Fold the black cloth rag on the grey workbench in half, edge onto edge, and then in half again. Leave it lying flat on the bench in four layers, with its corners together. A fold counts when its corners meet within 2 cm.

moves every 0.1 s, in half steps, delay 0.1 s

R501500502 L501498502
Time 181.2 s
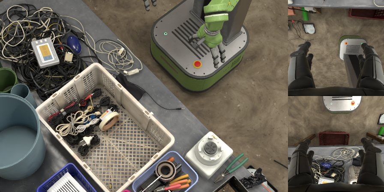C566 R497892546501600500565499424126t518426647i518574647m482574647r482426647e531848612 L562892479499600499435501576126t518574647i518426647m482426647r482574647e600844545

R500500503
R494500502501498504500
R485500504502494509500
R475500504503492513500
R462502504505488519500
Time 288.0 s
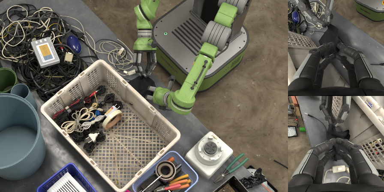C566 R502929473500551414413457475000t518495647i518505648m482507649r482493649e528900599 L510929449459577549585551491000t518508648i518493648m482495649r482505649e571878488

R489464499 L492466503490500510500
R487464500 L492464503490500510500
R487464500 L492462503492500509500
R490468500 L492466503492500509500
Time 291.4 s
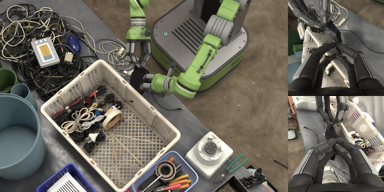C566 R496905472500551414413457475000t518495647i518505648m482507649r482493649e524893594 L504906449446575538575563482000t518508648i518493648m482495649r482505649e573875492

R497488500 L497486500
R497486500 L498486501
R497486500 L498486501
R496486501 L498486501
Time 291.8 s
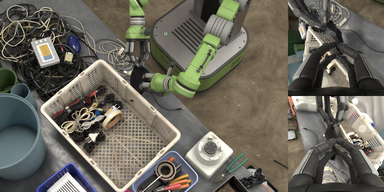C566 R495903471500551414413457475000t518495647i518505648m482507649r482493649e524892593 L503903448446575538575563482000t518508648i518493648m482495649r482505649e572873491

R496486501 L497486500
R497486500 L497488500
R497488500 L496488501
R497488500 L496486501
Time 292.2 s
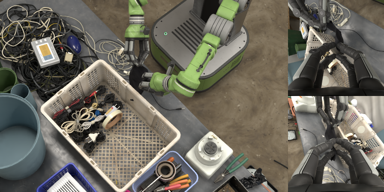C566 R494901471500551414413457475000t518495647i518505648m482507649r482493649e523891592 L503901448446575538575563482000t518508648i518493648m482495649r482505649e572872491

R496488501 L498484501
R496486501 L498486501
R498486501 L497486500
R498486501 L496486501
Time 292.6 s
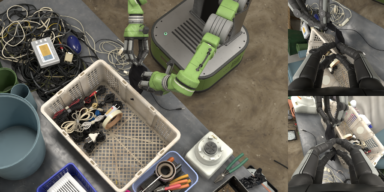C566 R493898470500551414413457475000t518495647i518505648m482507649r482493649e523890591 L502898448446575538575563482000t518508648i518493648m482495649r482505649e571870490

R497488500 L497488500
R497490500 L498490501
hold
hold
